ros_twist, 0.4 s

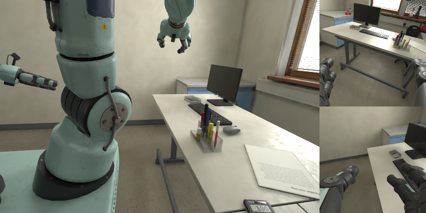R 476 -487 468, 91 -14 -40, -21 -97 -14, 74, tips 0 -41 187, 15 68 182, -15 43 185. L 488 47 280, 31 -89 -34, -90 -39 20, 152, tips 0 92 177, 15 -91 178, -15 -91 178. Camera -314 -298 426, 94 -17 -30, -17 -98 3

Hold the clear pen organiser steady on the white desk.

right_twist: {linear: {x: 0.000, y: -0.002, z: 0.000}, angular: {x: 0.00, y: 0.00, z: 0.00}}
right_gripper: {position: 0.057}
right_thumb: {thumb_x: 0.000, thumb_y: 0.013, thumb_z: -0.002}
right_index: {index_x: 0.000, index_y: -0.007, index_z: -0.001}
right_middle: {middle_x: 0.000, middle_y: -0.018, middle_z: -0.003}
left_twist: {linear: {x: -0.003, y: -0.010, z: 0.001}, angular: {x: 0.01, y: -0.02, z: -0.01}}
left_gripper: {position: 0.152}
left_thumb: {thumb_x: 0.000, thumb_y: -0.010, thumb_z: 0.000}
left_index: {index_x: 0.000, index_y: 0.010, index_z: 0.000}
left_middle: {middle_x: 0.000, middle_y: 0.010, middle_z: 0.000}
